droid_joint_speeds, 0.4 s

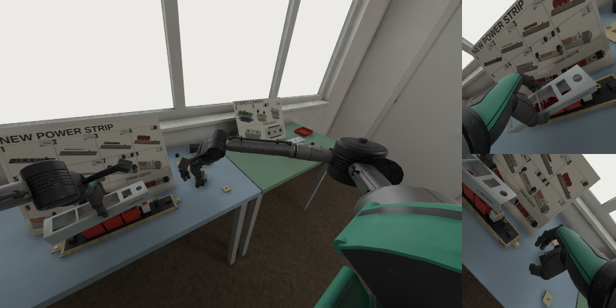R joints 86 63 -84 110 61 -55 38, 548 -199 104, 0 1 -100, 95 30 0, 42, tips 15 18 124, 23 75 126, 6 75 125, -10 40 66, -22 39 59. L joints 101 35 -101 105 48 -72 88, 568 61 118, 7 -4 -100, -99 -12 -7, 53, tips 15 -12 124, 24 -80 125, 6 -80 125, -10 -42 56, -22 -41 51. Torso joints 220. Base. Camera 144 -53 509, 66 -51 -55, -57 -82 9

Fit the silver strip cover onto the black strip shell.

[0.00, 0.00, 0.00, 0.01, 0.00, 0.00, 0.00, 0.57, 0.000, 0.000, 0.000, 0.000, 0.000, 0.000, 0.000, 0.000, 0.000, 0.000, 0.000, 0.000, 0.000, 0.000, 0.000, -0.18, -0.17, -0.08, -0.19, -0.17, 0.28, -0.09, 0.60, 0.000, 0.000, 0.000, 0.000, 0.000, 0.000, 0.000, 0.000, 0.000, 0.000, 0.000, 0.000, 0.000, 0.000, 0.000, -0.001, 0.000, 0.000, 0.000]
